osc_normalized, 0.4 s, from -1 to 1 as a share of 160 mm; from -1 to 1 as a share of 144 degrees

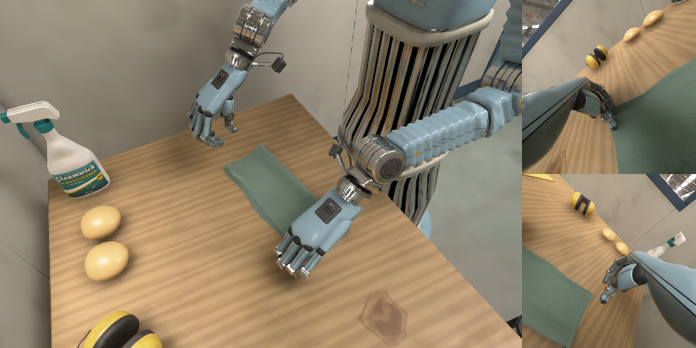R 510 -36 120, -20 -4 -98, 96 17 -21, 29, tips 17 67 126, 25 111 128, 7 112 127, -11 112 122, -28 115 106. L 472 273 18, -4 -4 -100, -98 -18 5, 29, tips 16 -66 126, 25 -111 127, 7 -111 127, -11 -112 122, -27 -116 106. Camera 642 567 644, -22 -63 -75, -90 42 -9

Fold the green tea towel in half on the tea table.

[0.000, 0.000, 0.000, 0.000, 0.000, 0.000, 0.47, 0.000, 0.000, 0.000, 0.000, 0.000, 0.000, 0.000, 0.000, 0.000, 0.000, 0.000, 0.000, 0.000, 0.000, 0.000, 0.000, 0.000, 0.000, 0.000, 0.000, 0.000, 0.76, 0.001, -0.034, 0.006, 0.000, 0.035, 0.000, 0.000, 0.035, 0.001, 0.000, 0.035, 0.000, 0.000, 0.031, 0.000]
